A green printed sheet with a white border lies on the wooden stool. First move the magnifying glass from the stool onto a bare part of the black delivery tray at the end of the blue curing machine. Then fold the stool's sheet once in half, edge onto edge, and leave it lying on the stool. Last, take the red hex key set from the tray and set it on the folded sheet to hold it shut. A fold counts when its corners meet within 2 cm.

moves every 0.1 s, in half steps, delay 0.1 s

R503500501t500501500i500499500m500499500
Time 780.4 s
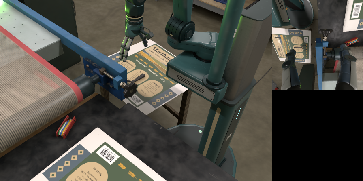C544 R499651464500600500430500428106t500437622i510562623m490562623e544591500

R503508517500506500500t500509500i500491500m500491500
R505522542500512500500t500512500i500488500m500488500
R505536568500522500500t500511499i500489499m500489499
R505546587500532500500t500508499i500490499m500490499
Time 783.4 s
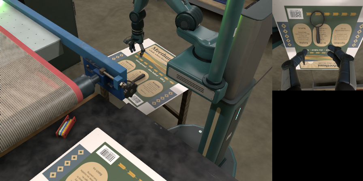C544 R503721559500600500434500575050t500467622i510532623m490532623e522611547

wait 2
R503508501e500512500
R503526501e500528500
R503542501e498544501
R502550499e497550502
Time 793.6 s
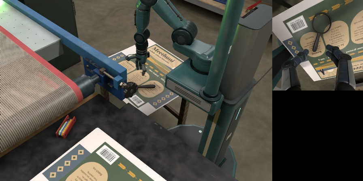C544 R509742543500600500469500595041t500471621i510527624m490527624e517627539

R515556502501536502500t500501501
R514562500501532502500
R509566499500520500500t500501500
R504564500500510500500t500501500i500499499m500499499
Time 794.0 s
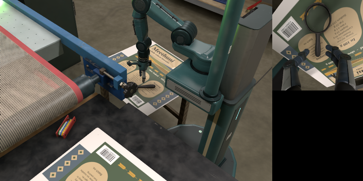C544 R511755543500600500493500600040t500472622i510526624m490527624e510639544

R503558501
R503550501
R502544499
R502536499
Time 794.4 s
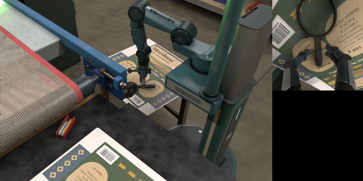C544 R512767543501600500495500600038t500473622i510525623m490526623e505652547

R503520501
hold
R503502501t500503500i500499500m500498500
Rt500506499i500496500m500496500
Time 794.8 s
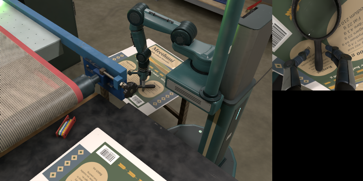C544 R511770543500600500495500600038t500473622i510525623m490526623e504656547

Rt500509498i500494499m500494499
Rt500508498i500493499m500494499
Rt500507499i500493499m500494499
Rt500501502i500497501m500497501
